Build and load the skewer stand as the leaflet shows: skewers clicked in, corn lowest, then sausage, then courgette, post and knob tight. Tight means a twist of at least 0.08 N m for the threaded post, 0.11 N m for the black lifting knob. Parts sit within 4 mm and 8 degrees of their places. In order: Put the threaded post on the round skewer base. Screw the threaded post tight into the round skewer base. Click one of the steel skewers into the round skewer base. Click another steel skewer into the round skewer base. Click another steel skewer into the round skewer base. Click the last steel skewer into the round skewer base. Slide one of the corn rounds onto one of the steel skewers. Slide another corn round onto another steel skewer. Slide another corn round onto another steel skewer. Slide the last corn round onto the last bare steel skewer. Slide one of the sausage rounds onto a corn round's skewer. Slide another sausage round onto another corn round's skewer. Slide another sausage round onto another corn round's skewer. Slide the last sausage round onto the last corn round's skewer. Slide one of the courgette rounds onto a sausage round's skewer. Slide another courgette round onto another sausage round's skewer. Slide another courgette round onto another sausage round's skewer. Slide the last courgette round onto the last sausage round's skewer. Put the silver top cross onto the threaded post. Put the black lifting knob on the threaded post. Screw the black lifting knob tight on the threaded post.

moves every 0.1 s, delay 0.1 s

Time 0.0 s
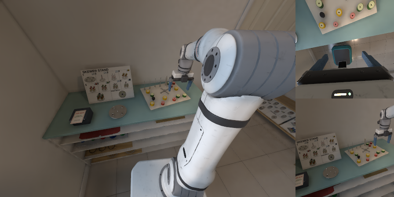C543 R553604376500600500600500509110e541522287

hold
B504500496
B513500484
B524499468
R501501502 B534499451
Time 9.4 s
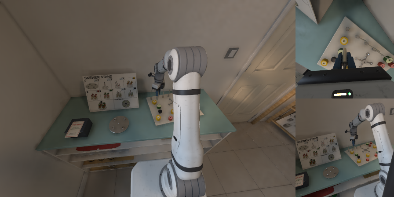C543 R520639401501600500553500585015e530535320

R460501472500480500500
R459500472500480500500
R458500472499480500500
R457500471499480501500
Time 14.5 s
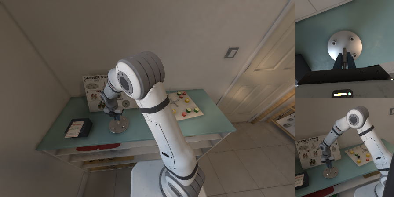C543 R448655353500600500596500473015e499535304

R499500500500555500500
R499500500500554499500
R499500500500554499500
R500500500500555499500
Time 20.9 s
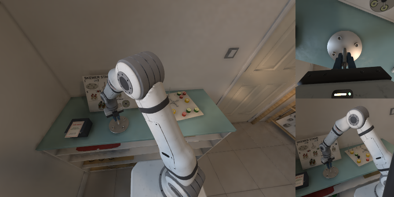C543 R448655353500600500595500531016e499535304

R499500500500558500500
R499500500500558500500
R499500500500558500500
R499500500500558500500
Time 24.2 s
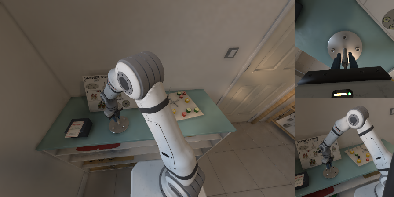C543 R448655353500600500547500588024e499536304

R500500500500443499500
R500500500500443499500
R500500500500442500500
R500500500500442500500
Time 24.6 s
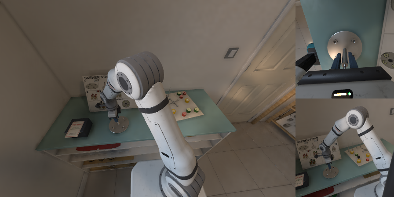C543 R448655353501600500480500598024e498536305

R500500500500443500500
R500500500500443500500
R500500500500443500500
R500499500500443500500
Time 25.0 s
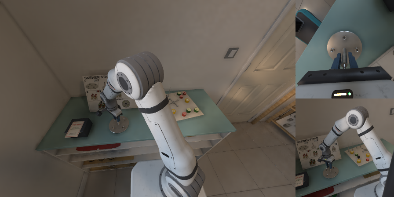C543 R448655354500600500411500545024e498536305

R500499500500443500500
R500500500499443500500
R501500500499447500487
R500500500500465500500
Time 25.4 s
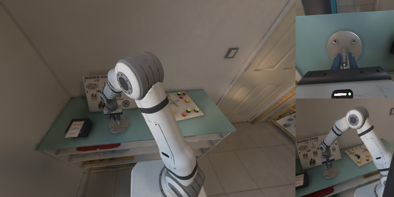C543 R448655354501600499405500469024e498536305

R500500500500485500500
hold
R499500499500503500500
R499500500500522500500
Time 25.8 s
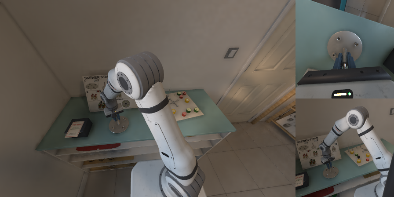C543 R448655354501600500410500457015e498536305

R499500500500543500495
R499500499501555500500
R499500500501558500500
R499500500500559500500
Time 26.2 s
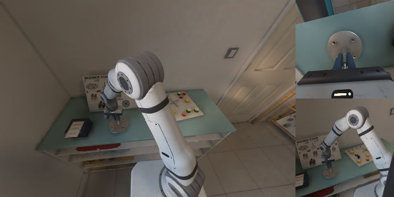C543 R448655354500600500402500522015e498536304

R499500500500559500500
R499500499500558500500
R499500499500558500500
R499500499500558500500
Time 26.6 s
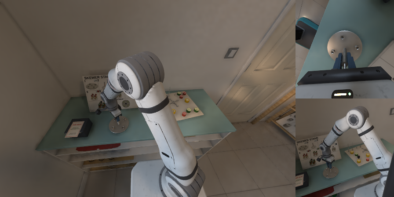C543 R448655353500600500448500585015e498536304

R499500499500559499500
R499500499500559499500
R499500499500558500500
R499500499500558500500
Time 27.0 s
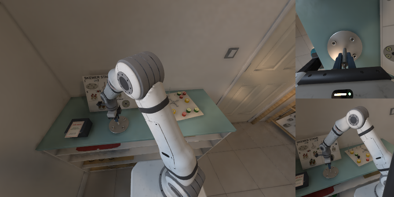C543 R448655353500600500525500597015e498536304

R499500500500558500500
R499500500500559500500
R499500500500559500500
R499500500500558500500
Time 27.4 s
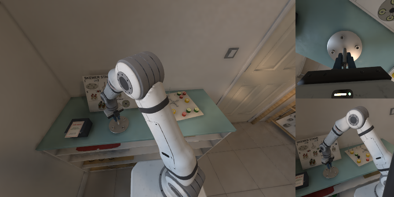C543 R448655353500600500587500549015e498536305

R499500500500558500500
R499500500500558500500
R499500500500559500500
R499500500500559500500
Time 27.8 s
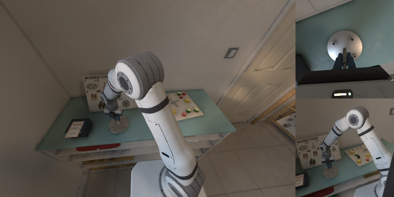C543 R448655353500600500598500482015e498536305

R499500500500558500500
R499500500500558500500
R499500500500558500500
R499500500500559500500
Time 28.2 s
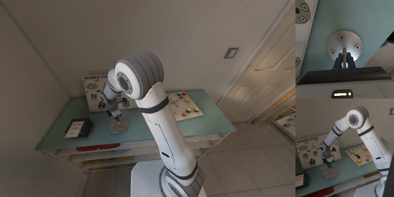C543 R448655353500600500547500412015e498536305

R499500500500559500500
R499500500500559500500
R499500500500554500500
R499500500500536500500
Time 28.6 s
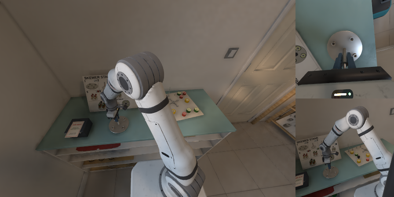C543 R448656354500600500471500404015e498536305

R499500500500516500500
hold
hold
R499500500500500500514
R499500500500496500509
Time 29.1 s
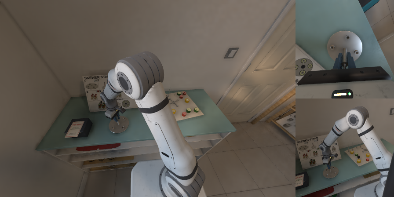C543 R448656354500600500458500409015e498536305

R499500500500478500500
R500500499500458500500
R500500499500446500500
R500500500500443500500
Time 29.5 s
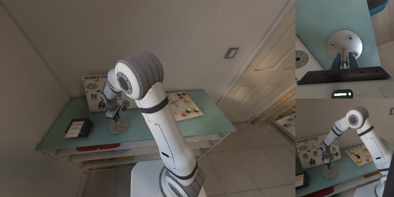C543 R448656353500600500496500400024e498536305

R500500500500443500500
R501500500499443500500
R501499500499443500500
R500500500500443500500
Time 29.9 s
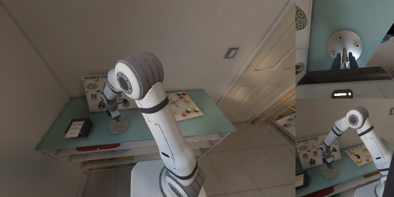C543 R448656353500600500568500427024e498536305

R500500500500443500500
R500500500500443500500
R500500500500443500500
R500500500500443500500
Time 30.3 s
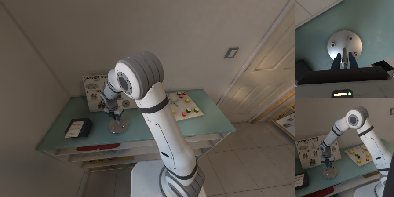C543 R448656353500600500600500498024e498536305

R500499500500443500500
R500499500500443500500
R500500500500443500500
R500500500500442500500
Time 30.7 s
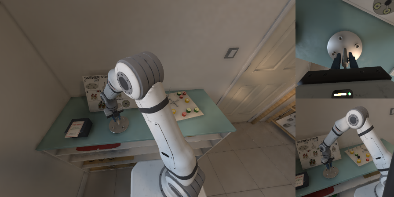C543 R448655353500600500578500563024e498536305

R500500500500442500500
R500500500500443500500
R500500500500443500500
R500500500500443500500
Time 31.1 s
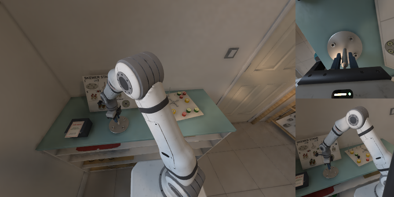C543 R448656353500600500509500600024e498536305

R500500500500443500500
R500499499500443500500
R500499500500443500500
R500500500500443500500
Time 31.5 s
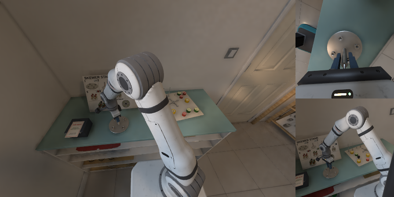C543 R448656354500600500435500576024e498536305

R500500500500443500500
R500500500500443500500
R500500500500443500500
R500500500500446500486
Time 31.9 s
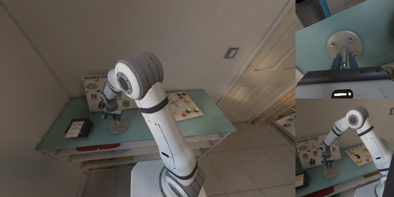C543 R448656354500600500400500497024e498536305

R500500500500465500500
R500499500500485500500
hold
R499500499500503501500
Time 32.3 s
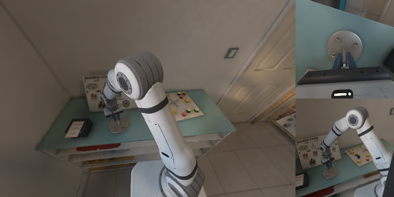C543 R448656354501600500410500456015e498536305

R499500499500522500500
R499500499500543500500
R499500499500555500500
R499500500500558500500
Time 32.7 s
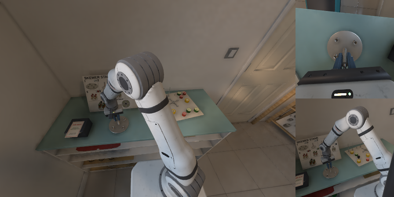C543 R448656354500600500402500482015e498536305

R499500500500559500500
R499500500500559500500
R499500500500558500500
R499500500500558500500
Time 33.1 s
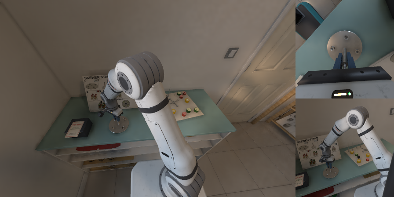C543 R448656354500600500419500558015e498536305

R499500500500558500500
R499500500500559500500
R499500500500559499500
R499500500500558499500
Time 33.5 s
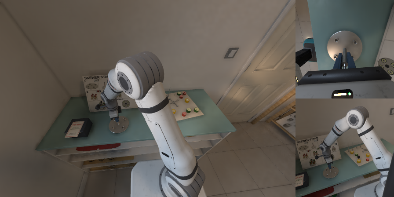C543 R448656354500600500485500599015e498536305

R499500500500558500500
R499500500500558500500
R499500500500559500500
R499500500500559500500
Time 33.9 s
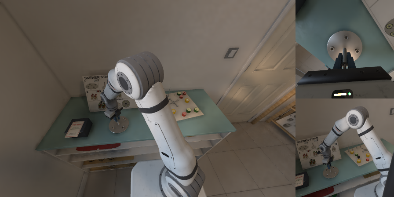C543 R448656353500600500560500580015e498536305

R499500500500558500500
R499500500500558500500
R499500500500558500500
R499500500500558500500
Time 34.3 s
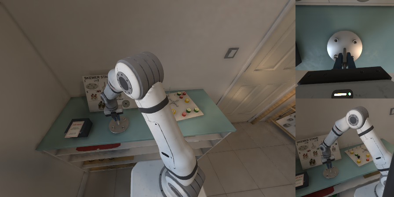C543 R448656353500600500600500502015e498536305

R499500500500558500500
R499500500500558500500
R499500500500559500500
R499500500500559500500
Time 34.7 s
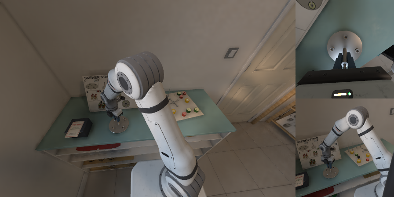C543 R448656353500600500571500430015e498536305

R499500500500558500500
R499500500500558500500
R499500500500558500500
R499500500500555500500
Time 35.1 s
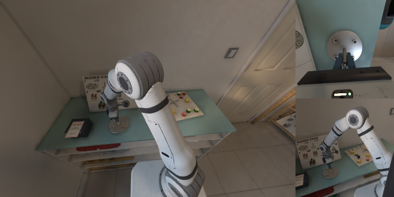C543 R448656353500600500499500400015e498536305

R499500500500536500500
hold
R499500500500503500500
hold
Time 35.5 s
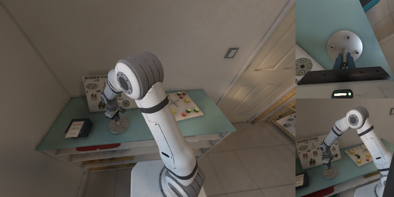C543 R448656354500600500459500409015e498536305

hold
R499500500500500500514
R499500500500497500509
R499500500500478500500
R500500499500458500500
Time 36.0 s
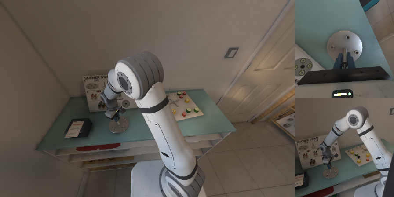C543 R448656354500600500462500407023e498536305

R500500499500446500500
R500500500500443500500
R500500500500442499500
R501500500500443499500
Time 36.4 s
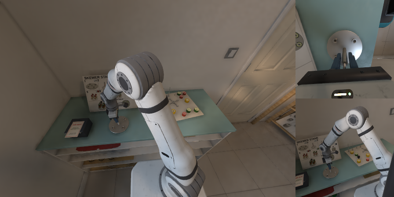C543 R448656353500600500535500406024e498536305

R500500500500443500500
R500500500499443500500
R500500500499443500500
R500500500500443500500
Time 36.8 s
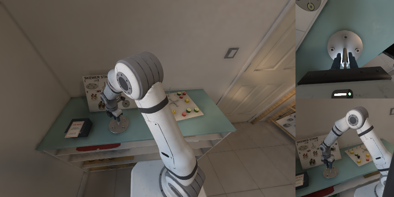C543 R448656353500600500591500460024e498536305

R500500500500443500500
R500499500500443500500
R500499500500443500500
R500500500500443500500
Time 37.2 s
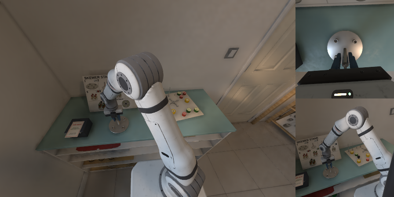C543 R448656353500600500593500537024e498536305

R500500500500443500500
R500500500500443500500
R500500500500443500500
R501500500500443500500
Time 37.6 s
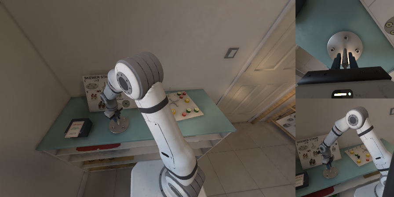C543 R448656353500600500538500592024e498536305

R500500500500443500500
R500500500500443500500
R500500500500443500500
R500500500500443500500
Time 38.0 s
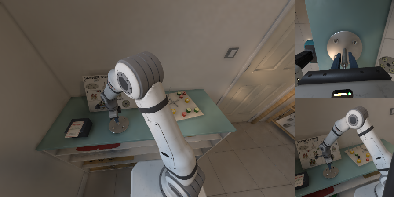C543 R448656354500600500461500592024e498536305

R500499500500443500500
R500499500500443500500
R500500500500443500500
R500500500500443500500
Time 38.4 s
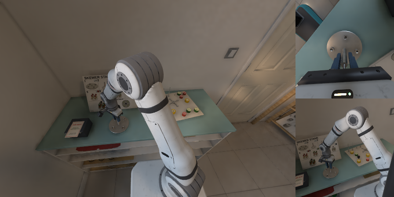C543 R448656354500600500411500545024e498536305

R500500500500443500500
R500500500500446500476
R500500499500464500500
R500500499500485500500
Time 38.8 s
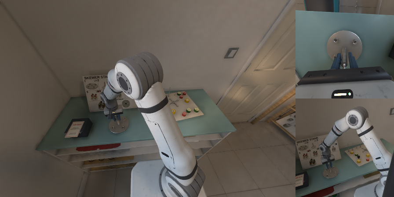C543 R448656354500600500408500462020e498536305

hold
R499499499500500500500
hold
hold
hold
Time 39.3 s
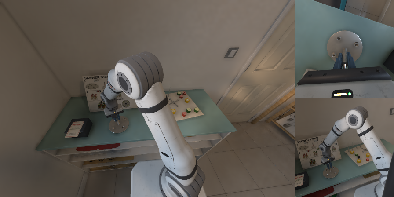C543 R448656354500600500410500456015e498536305

hold
R499499499500522500500
R499499499500544500500
R499499499500556500500
R499499499500557500500
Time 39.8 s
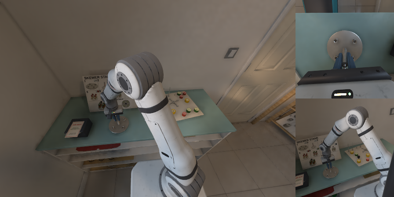C543 R448656354500600500400500492015e498536305

R499499499500557500500
R499499499500557500500
R499499499500557500500
R499499499500557500500
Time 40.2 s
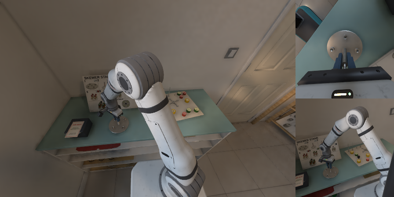C543 R448656354500600500430500571015e498536305

R499500499500558500500
R498500499500558499500
R498500499500557499500
R498500500500557499500
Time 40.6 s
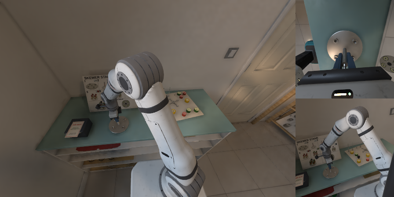C543 R448656353500600500501500600015e498536305

R498500500500557499500
R498500500500557499500
R498500500500557500500
R499500500500557500500
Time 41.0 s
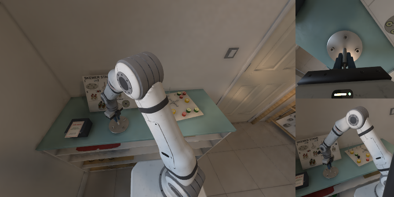C543 R448656353500600500564500577015e498536305

R499500501500557500500
R499500501500557500500
R499500501500557500500
R499500501500555500500
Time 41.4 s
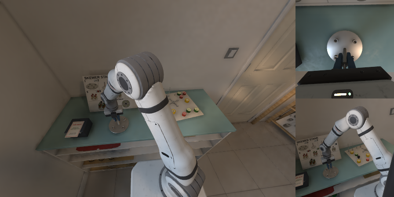C543 R448656353500600500600500500015e498536305

R499500501500543500500
R499500501500530500500
R499500501500523500500
R500500501500521500500
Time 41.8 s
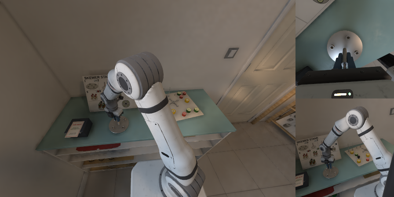C543 R448656353500600500589500454015e498536305

R500500501500521500500
R499500501500521500500
R499499501500521500500
R500499501500521500500
